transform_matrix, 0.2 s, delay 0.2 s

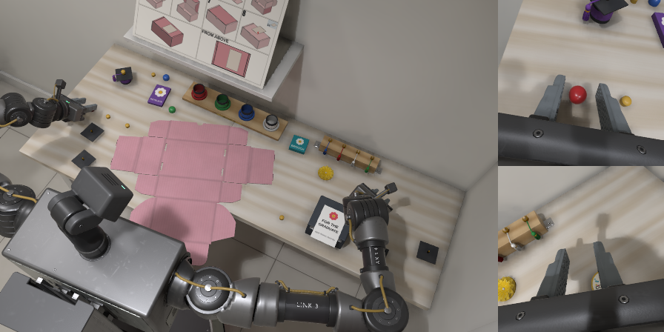R 561 -582 900, 67 -31 -67, -43 -90 -1, 32. L 563 446 817, 75 -12 -64, -16 -99 0, 40. Camera -146 -412 2138, 46 16 -87, 38 -93 3
right matrix: 0.603 -0.429 0.672 0.561 -0.294 -0.903 -0.313 -0.582 0.741 -0.009 -0.671 0.900; gripper: 0.032
left matrix: 0.635 -0.162 0.755 0.563 -0.106 -0.987 -0.123 0.446 0.765 -0.002 -0.644 0.817; gripper: 0.040

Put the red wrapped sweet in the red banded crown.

right matrix: 0.558 -0.552 0.620 0.530 -0.369 -0.834 -0.411 -0.663 0.743 0.001 -0.669 0.884; gripper: 0.035
